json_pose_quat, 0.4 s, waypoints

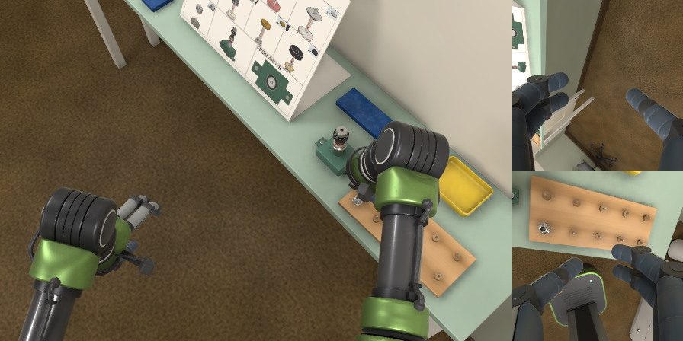R 634 -54 1032, 11 -29 -95, -8 -95 29, 30, tips 0 -24 145, 12 23 146, -12 23 146. L 395 299 1045, 57 7 -82, -82 10 -56, 60, tips 0 39 146, 12 -38 146, -12 -38 146. Base. Camera 246 -62 1867, 36 26 -89, 48 -88 -6
{"right": {"position": [0.634, -0.054, 1.032], "rotation": [0.147, 0.987, -0.030, 0.061], "gripper": 0.030, "thumb": [0.000, -0.024, 0.145], "index": [0.012, 0.023, 0.146], "middle": [-0.012, 0.023, 0.146]}, "left": {"position": [0.395, 0.299, 1.045], "rotation": [0.244, -0.648, 0.700, -0.173], "gripper": 0.060, "thumb": [0.000, 0.039, 0.146], "index": [0.012, -0.038, 0.146], "middle": [-0.012, -0.038, 0.146]}, "base": [0.000, 0.000, 0.000]}

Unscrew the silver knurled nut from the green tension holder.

{"right": {"position": [0.577, 0.026, 1.048], "rotation": [0.007, 0.967, -0.253, 0.003]}, "left": {"position": [0.394, 0.299, 1.046], "gripper": 0.061, "thumb": [0.000, 0.040, 0.146], "index": [0.012, -0.039, 0.147], "middle": [-0.012, -0.039, 0.147]}}
